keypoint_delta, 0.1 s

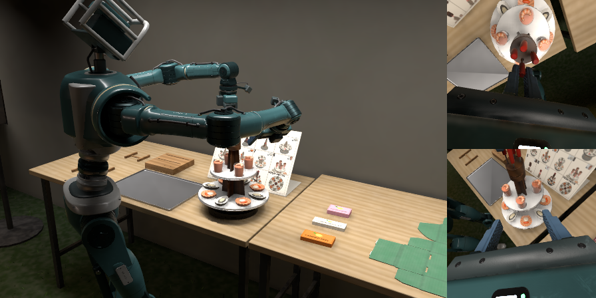R 133 434 1376, -33 65 69, 90 0 43, 75. L 20 426 1560, 0 100 0, 20 0 -98, 11. Base. Camera 1543, 0 32 95, 100 0 0

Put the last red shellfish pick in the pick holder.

R500500500 L500507500499500504501500496 B500500500
